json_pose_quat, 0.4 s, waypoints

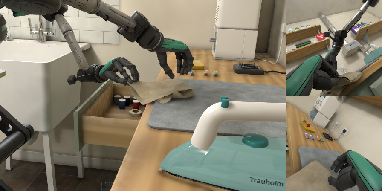R 573 231 246, 26 26 -93, 66 65 37, 18, tips 15 30 124, 21 63 125, 4 63 125, -13 64 121, -28 66 109. L 432 244 204, 80 -47 -37, -31 19 -93, 0, tips 14 -38 126, 22 -49 125, 3 -51 126, -12 -47 121, -28 -49 109. Camera 607 -720 471, -13 94 -31, 99 15 3
{"right": {"position": [0.573, 0.231, 0.246], "rotation": [0.070, 0.379, 0.907, 0.172], "gripper": 0.018, "thumb": [0.015, 0.030, 0.124], "index": [0.021, 0.063, 0.125], "middle": [0.004, 0.063, 0.125], "ring": [-0.013, 0.064, 0.121], "little": [-0.028, 0.066, 0.109]}, "left": {"position": [0.432, 0.244, 0.204], "rotation": [0.281, -0.409, 0.718, -0.488], "gripper": 0.000, "thumb": [0.014, -0.038, 0.126], "index": [0.022, -0.049, 0.125], "middle": [0.003, -0.051, 0.126], "ring": [-0.012, -0.047, 0.121], "little": [-0.028, -0.049, 0.109]}}

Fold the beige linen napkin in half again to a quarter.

{"right": {"position": [0.573, 0.230, 0.234], "little": [-0.028, 0.065, 0.109]}, "left": {"thumb": [0.017, -0.059, 0.117], "index": [0.020, -0.037, 0.121], "middle": [0.004, -0.045, 0.123], "ring": [-0.012, -0.048, 0.122]}}
